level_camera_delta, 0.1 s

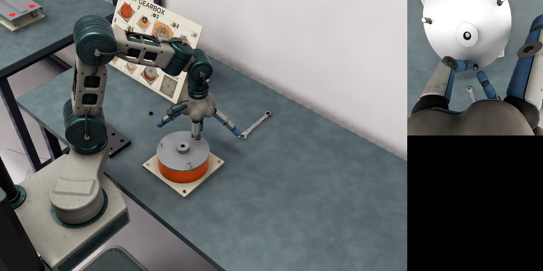R -13 1001 981, 0 100 0, 15 0 99, 17, tips 0 -18 157, 124 0 138, 0 18 157, -123 0 139. Base. Camera 1966, 0 72 69, 100 0 0

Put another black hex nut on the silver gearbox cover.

R498485503500501500501t500500500i500500500m500500500r500500500 B500500500
